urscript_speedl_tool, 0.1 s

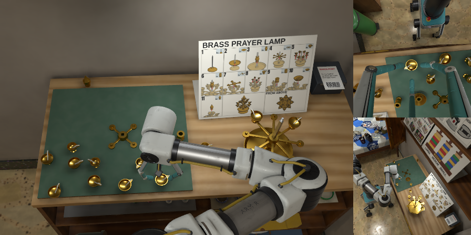R -21 1102 518, 0 100 0, -85 0 52, 54, tips 0 -34 199, 29 16 199, -29 16 199. Base. Camera 1183, 2 83 55, 100 -3 0

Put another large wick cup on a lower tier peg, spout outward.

speedl(in_tool([-0.002, -0.003, 0.001, 0.00, 0.00, 0.00]), a=5)
rq_move(176)
set_thumb([0.000, 0.000, 0.000])
set_index([0.000, 0.000, 0.000])
set_middle([0.000, 0.000, 0.000])
set_base([0.000, -0.003, 0.00])
